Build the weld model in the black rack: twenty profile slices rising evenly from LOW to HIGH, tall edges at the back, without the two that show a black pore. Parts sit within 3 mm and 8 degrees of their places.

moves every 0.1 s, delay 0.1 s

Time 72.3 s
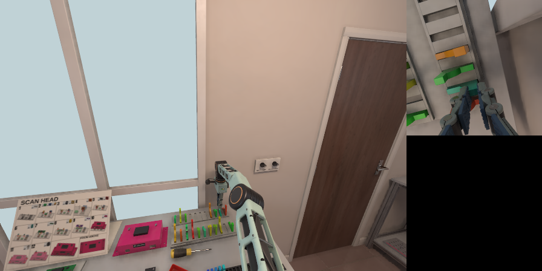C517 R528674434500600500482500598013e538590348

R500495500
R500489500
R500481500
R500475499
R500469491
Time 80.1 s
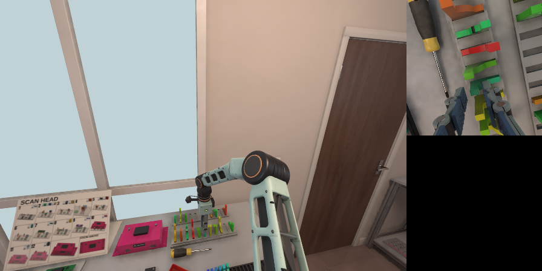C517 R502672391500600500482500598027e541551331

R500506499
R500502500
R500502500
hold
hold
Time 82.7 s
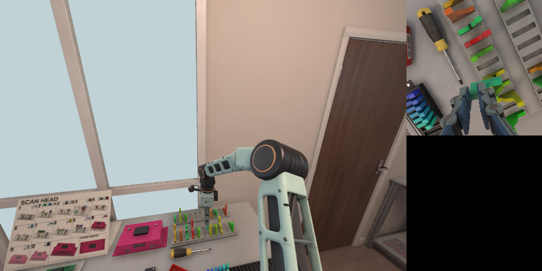C517 R506653386500600500508500600013e542539320

R506499492499519500500
R506498492499518500500
R506499492500518500500
R506499492500518500500
R506500492500518500500
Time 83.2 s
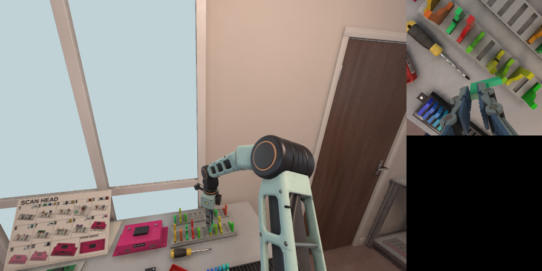C517 R509652381500600500546500589013e540534314

R506499493500519500500
R506500492500519499500
R506500492500518500500
R506500492499518500500e501496494
R506500493500518500500
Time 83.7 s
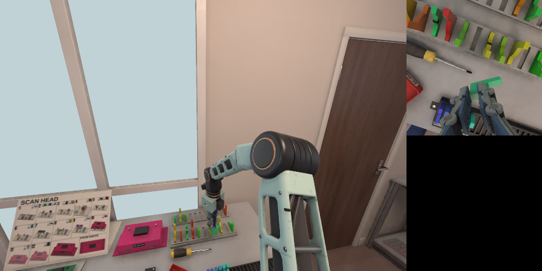C517 R513652376500600500574500568013e539531310

R506500492500519500500
R506500491500519500500
R506500492500519500500
R505500493500518500500
R506499493499518500500
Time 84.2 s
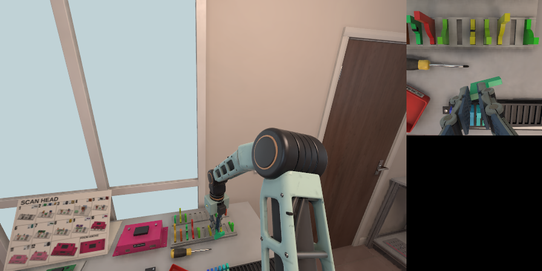C517 R516652372500600501593500537013e537528306

R507499492499519500500
R507500492500519500500
R505500492500518500500
R505500492500518500500
R506500492500519499500
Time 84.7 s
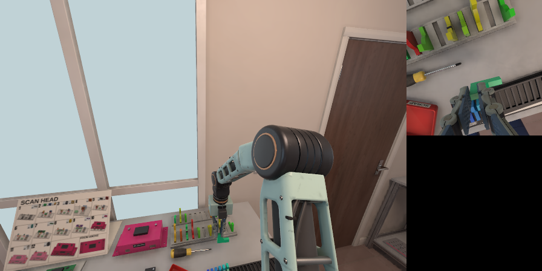C517 R519652368500600500600500503013e535525302

R507500492500519500500
R507499493500518500500
R506500492499518500500
R505500492500518500500
R505500492500518500500
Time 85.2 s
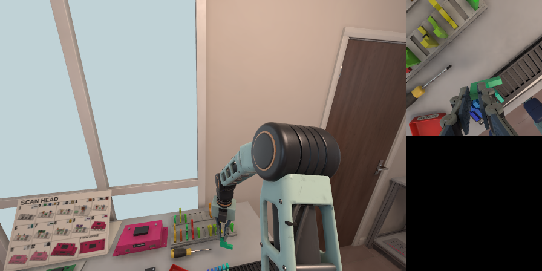C517 R522652364500600500594500467013e533523299

R507500492500519500500
R507500493500519500500
R506500492500519500500
R506501492500518499500
R506502492499518499500
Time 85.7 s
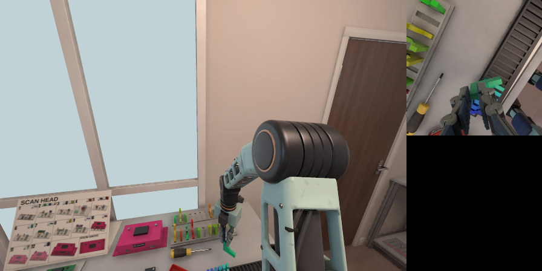C517 R525652360500600500577500436013e532522295

R506502492499519500500
R506501492500518500500
R506502492500518500500
R505504492500519500500
R505505493500519500500
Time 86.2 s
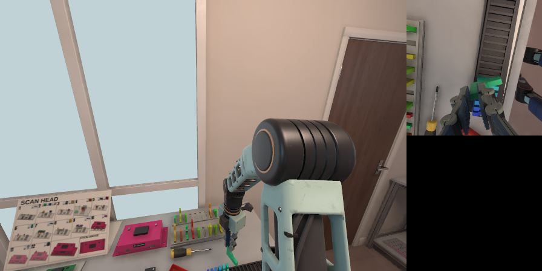C517 R528653355500600500549500413013e531521293

R505507493500518500500
R505510494500518500500
R504515495500517500500
R502524497500511500500e504508516
R500530500
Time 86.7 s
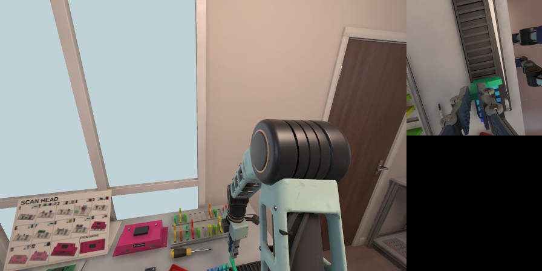C517 R531660352500600500518500402013e531523297

R500527500
R500518500
R500510499
R500505500
hold
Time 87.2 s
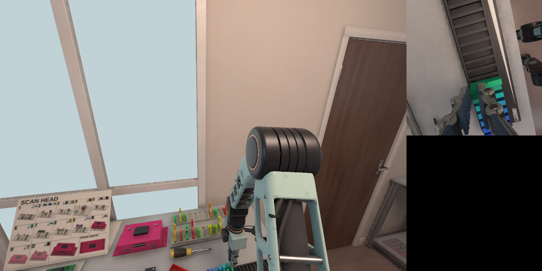C517 R531670352500600500517500401013e532526305

R501501500
R501500500
hold
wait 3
R500501500
R500502500
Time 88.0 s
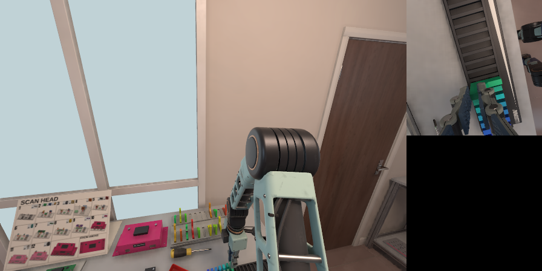C517 R531671352500600500517500401013e532526305

R501502500
R500502500
R500502500
R500502500
R500502500
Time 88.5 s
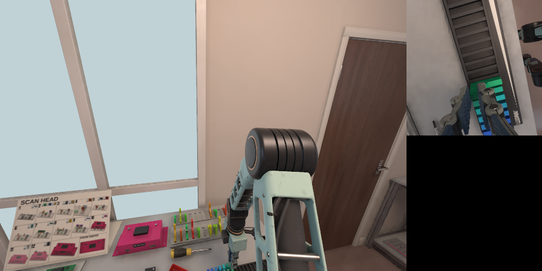C517 R531672352500600500517500401013e532527306

R500503500
R500503500
R500502500
R499502500
R499502500
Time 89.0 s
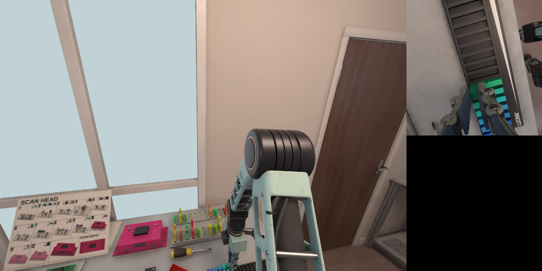C517 R531673352500600500517500401013e532528307

R500502500
hold
R500500500
hold
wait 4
R500500500500500500515
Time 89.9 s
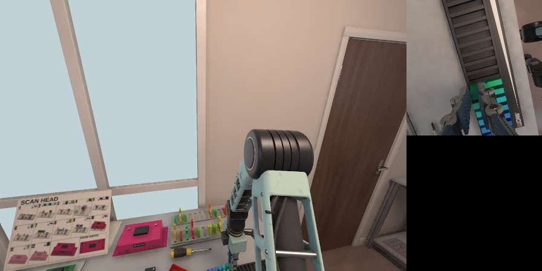C517 R531674352500600500517500401013e532528307

R500500500500500500514
hold
hold
hold
hold
R500495499
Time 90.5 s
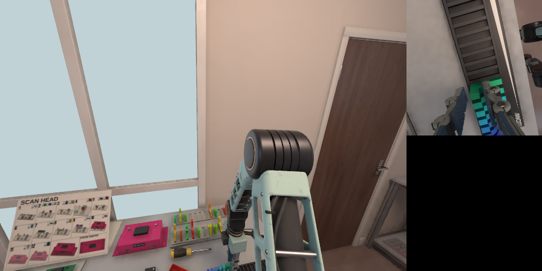C517 R531674352500600500517500401027e532528307

R499489500
R497481501
R495476504
R486476511
R476479519
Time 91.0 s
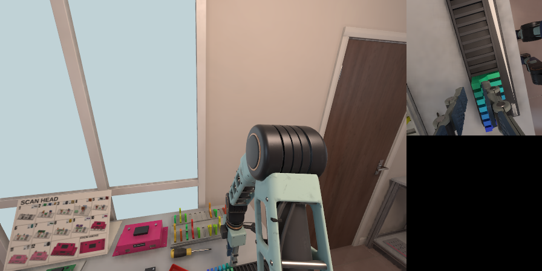C517 R528663355500600500517500401027e530524300

R469487525
R466495528
R465499529
R464500529
R463500528
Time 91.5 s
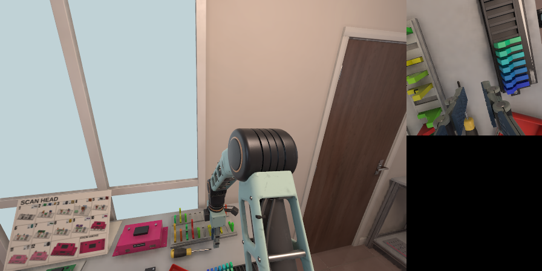C517 R509660369500600499517499401027e523528308

R463500529
R464500529
R464499528
R464499528
R464499528501499500500
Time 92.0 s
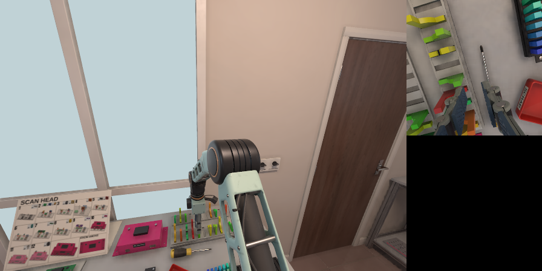C517 R489659385500600499517499401027e513538318

R464500528e485522519
R463501528
R464503529
R464504528
R465508527
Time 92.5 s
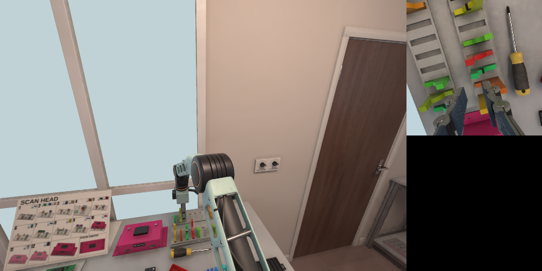C517 R469660401501600499518499402027e503552329

R466513526
R472519521
R481523515
R491521508
R497516503
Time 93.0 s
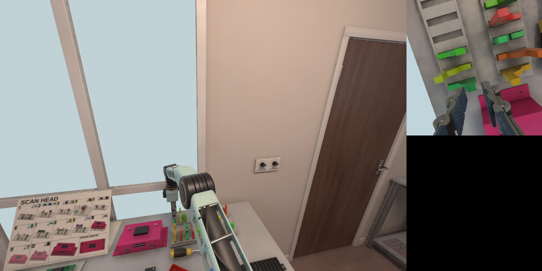C517 R457670410501600499518499402027e495571337

R499509501
R500505501
R501504500
hold
hold
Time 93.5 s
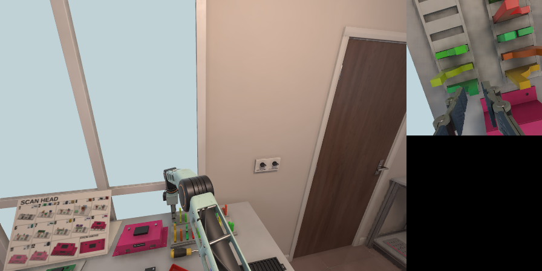C517 R457673411500600500518500402027e494572337

R500500500
hold
hold
R500500500500500500482
hold
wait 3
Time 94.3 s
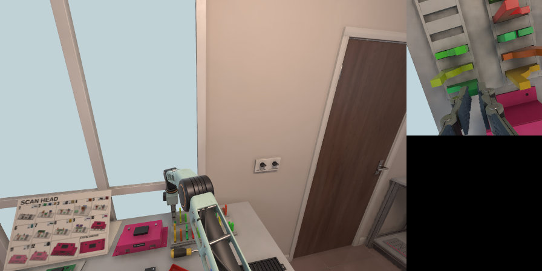C517 R457673411500600500518500402013e494572337

hold
R500500500500500500495
hold
hold
R500495500
R500488500
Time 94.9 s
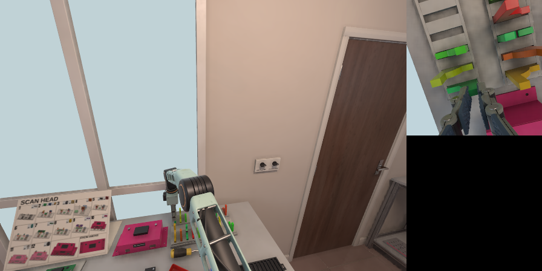C517 R457673411500600500518500402013e494572337

R501478499500497500500
R502471498500493500500
R505469496500488500500
R508471494499483500500
R512477492499481500500
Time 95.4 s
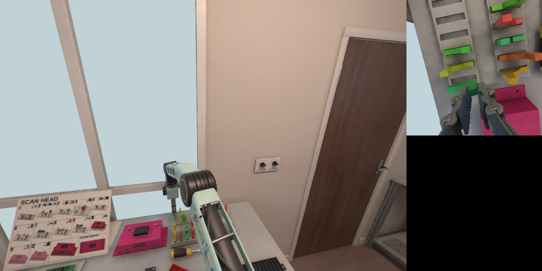C517 R458660409500600500531500405013e498563334

R514482491500481500500
R515487489500481500500
R516489488499481500500
R516492489499481500500
R516494490500481500500e517486495
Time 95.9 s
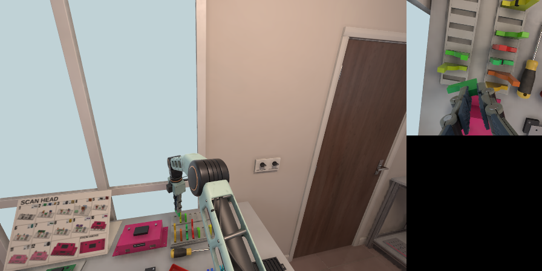C517 R466651404500600500564500423013e506551329

R516495489500481499500
R516496488499481499500
R515498488499482500500
R515499489499482500500
R515499490500481500500
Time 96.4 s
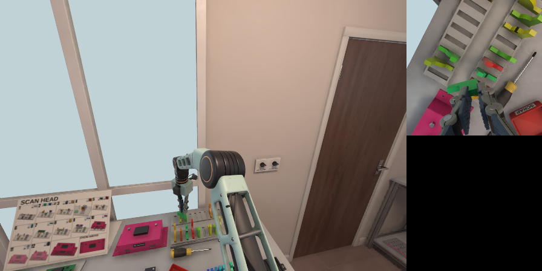C517 R475649397500600500587500450013e514544325

R515499489500481500500
R516500489500482500500
R516500489499481500500
R515499488499481500500
R514498488500481500500
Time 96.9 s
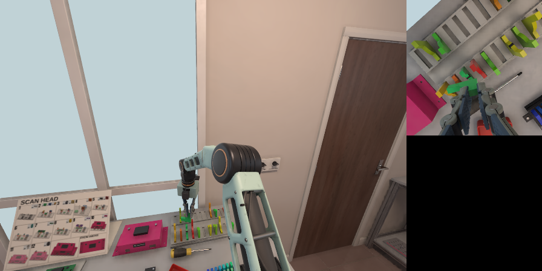C517 R483649391500600500599500485013e521539321

R516499488500481500500
R516500489499482500500
R516501489499482500500
R516501489500481499500
R516500488500481500500e515494493
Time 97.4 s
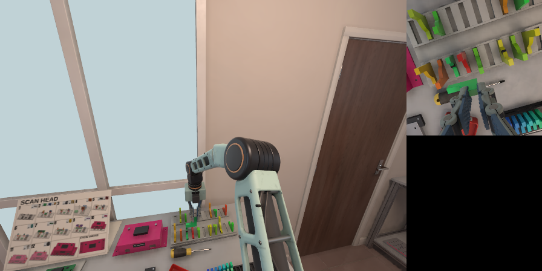C517 R492649384500600500598500520013e528535317

R515499489500481500500
R516499489499481500500
R516500488499481500500
R516500488500482500500
R516499489500481500500
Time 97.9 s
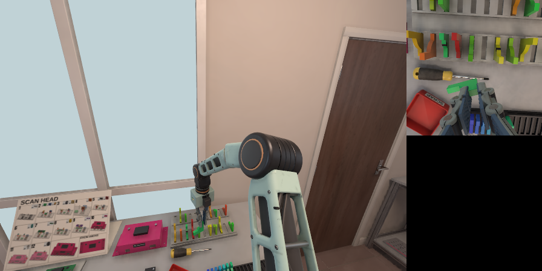C517 R501649378500600500584500555013e535531312

R516500489499481500500
R517500489500481500500
R516500488500482500500
R515500487500482499500
R515500487499481499500
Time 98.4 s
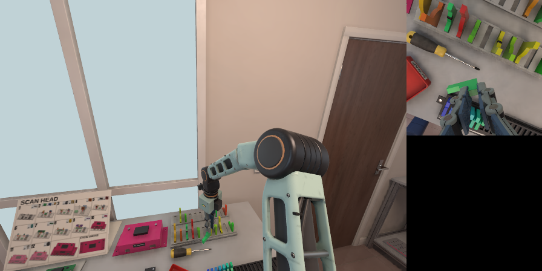C517 R510649372500600500559500580013e541528306

R516500488499481500500
R516500489500481500500
R516501488500481500500e513497490
R515502488500481500500
R515502489499482500500
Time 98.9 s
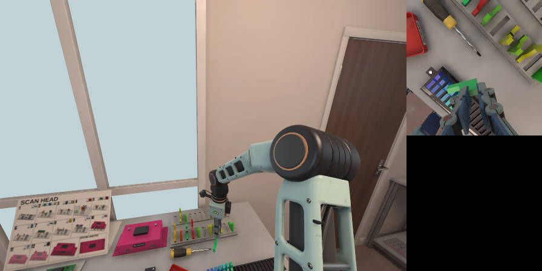C517 R519649365500600500526500596013e547526300

R515502489499481500500
R515503489500481500500
R516504489500481500500
R517506488500483500500
R522514484500489500500
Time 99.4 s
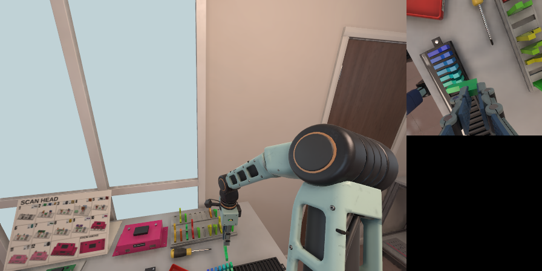C517 R527651359500600500490500600013e552525295

R525524481500495500500
R517531487
R507533495
R501527499
R501518500
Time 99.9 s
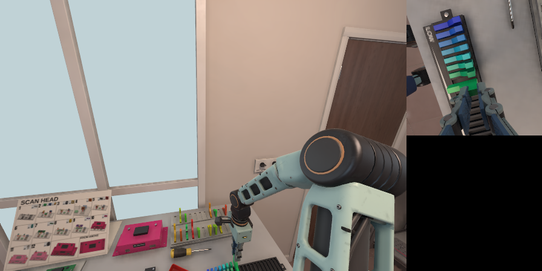C517 R536664353499600500483500599013e556528299

R501510499
R499505499
R499502500
R500502500
hold
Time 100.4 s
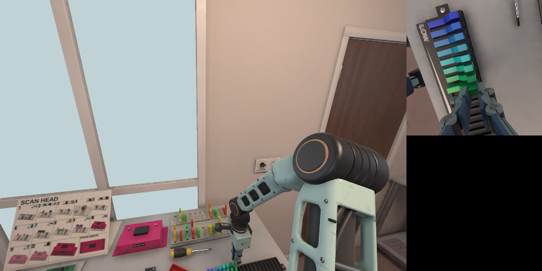C517 R536670353500600500483500599013e557531303

hold
hold
R500500501
R500501501
R501502501
R501502500
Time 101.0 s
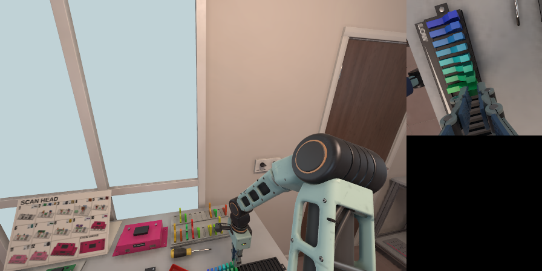C517 R536671353500600500483500599013e557531303

R500502499
R500502499
R500502500
R500502501
R500502501
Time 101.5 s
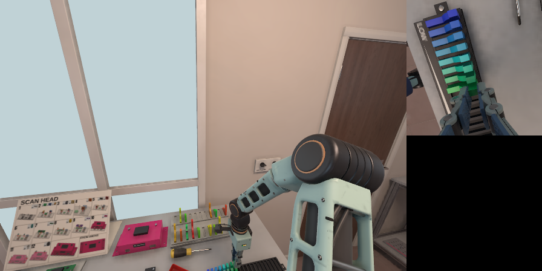C517 R536672353500600500483500599013e557532304

R500503500
R500503500
R500502500
R500501500
R500501500
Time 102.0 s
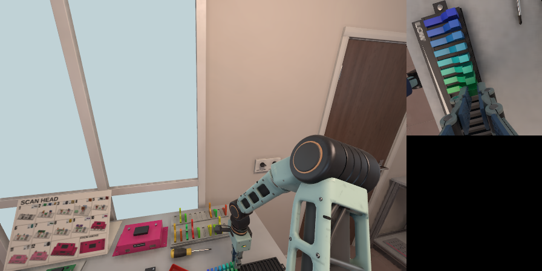C517 R536673353500600500483500599013e557532305

R500501500
R500501500
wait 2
R500501500500499500514
hold
R500501500500500500500
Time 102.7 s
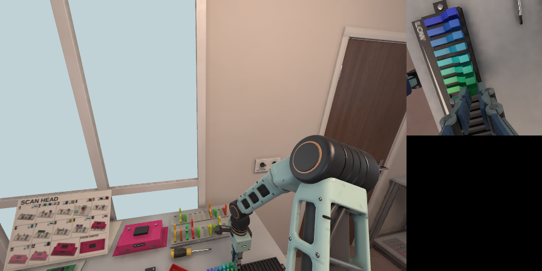C517 R536674353500600500483500598026e557532306

hold
hold
hold
R500494500
R499488501
R499481503
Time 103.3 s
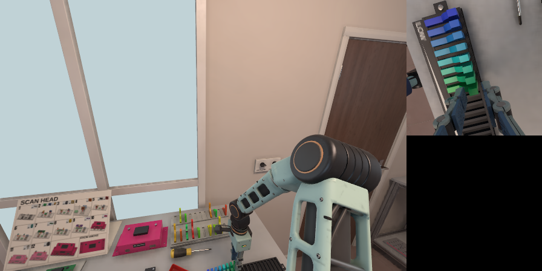C517 R536671353500600500483500598027e557531304

R498477509
R496479524
R493487538
R490495546e505519527
R489499547
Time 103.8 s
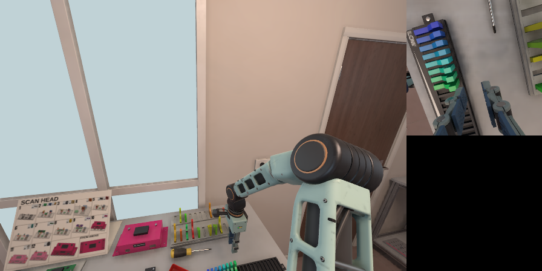C517 R533662368500600500483500599027e557534307

R489500546
R489500546
R489500546
R489500546
R489501546
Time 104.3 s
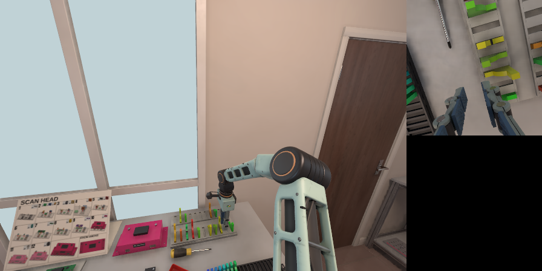C517 R527662393500600499483501599027e555547324

R490501547
R489502548
R488504548
R490512539
R493519529
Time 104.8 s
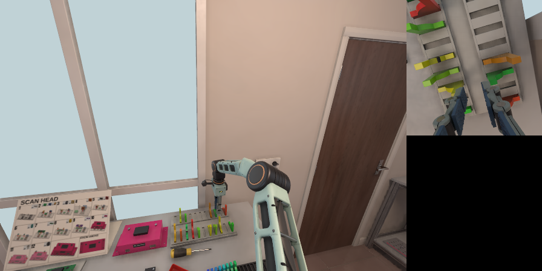C517 R521665418500600499483501599027e546566339

R497520517
R500517507
R501510501
R500505500501499500500
R500504500
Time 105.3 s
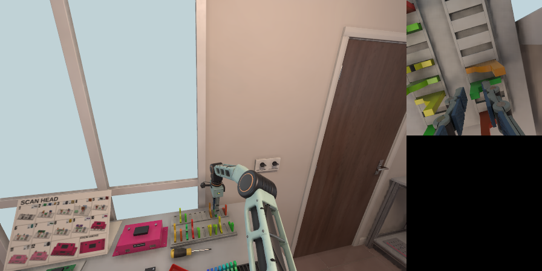C517 R521672423500600500482500598027e543574343

hold
hold
R500500500
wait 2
R500500500500500500482
hold
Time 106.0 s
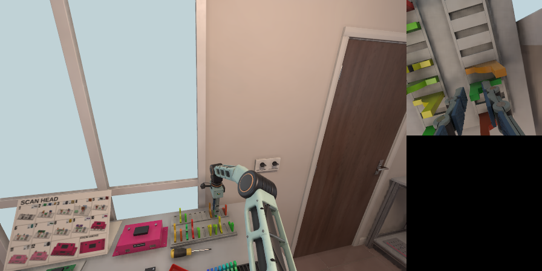C517 R521673423500600500482500598023e543574343

hold
hold
hold
R500500500500500500495
hold
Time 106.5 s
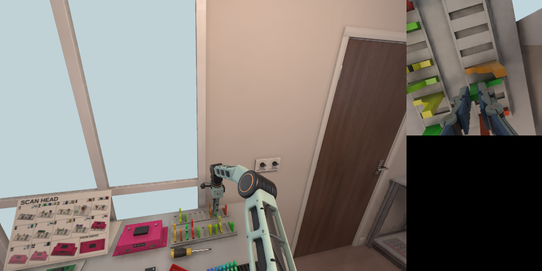C517 R521673423500600500482500598013e543574343

hold
R500495499
R500488499500501500500
R500478500500502500500e503492496
R500472500500504500500
R502472497500510500500
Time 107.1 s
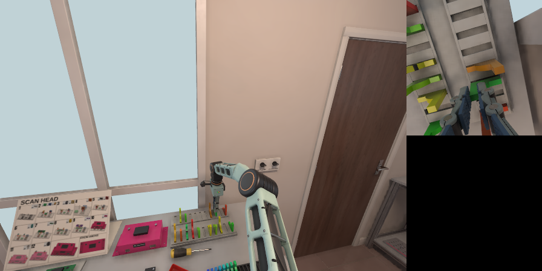C517 R521666422500600500484500599013e544570341

R501475493500516500500
R502480489499519500500
R504485486499519500500
R506490485500519500500
R506492486500519500500
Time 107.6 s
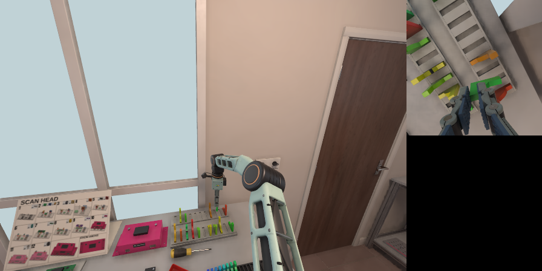C517 R522655417500600500516499599013e545558335

R505493485499519500500
R504494485499519500500
R504496484500519500500
R504497484500519500500
R505498485500518500500
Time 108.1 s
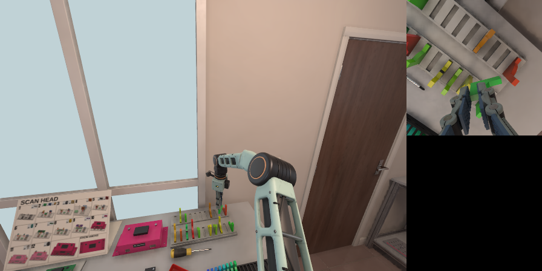C517 R524652408500600501550499587013e546549329

R504499486499518500500
R504499485499519500500
R503499484500519500500
R504499484500518500500
R504500485499518500500
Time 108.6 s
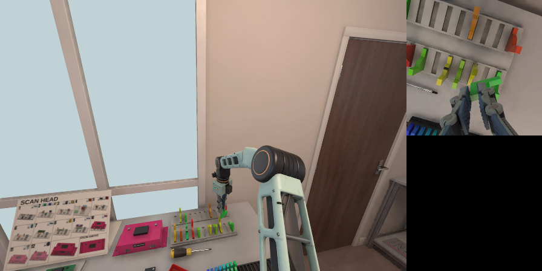C517 R526651401500600501575499566013e545543324

R505500485499519500500
R504500484500519500500e501490489
R504499484500519500500
R504500485500519500500
R504500485499519500500
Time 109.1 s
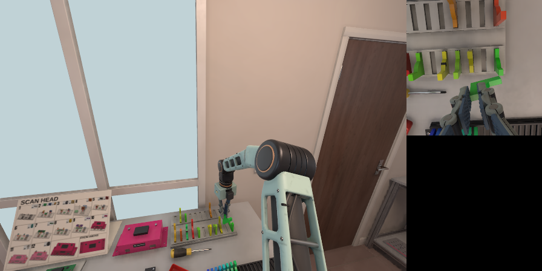C517 R528651392500600500594499535013e544538318

R505500484499519500500
R505500485500518500500
R505500486500518500500
R504500485500519500500
R505500485500519500500
